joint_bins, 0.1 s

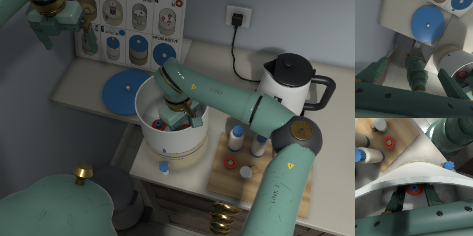R joints 101 24 -93 93 -123 119 -21, 464 -105 151, -9 -11 -99, -77 63 0, 39. L joints 123 23 -96 59 160 -135 88, 560 189 352, 0 0 -100, 0 -100 0, 110. Torso joints 359. Camera 60 -184 919, 49 12 -86, 14 -99 -6

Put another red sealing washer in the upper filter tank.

127 128 128 128 128 128 128 79 128 128 128 128 128 128 128 255 128
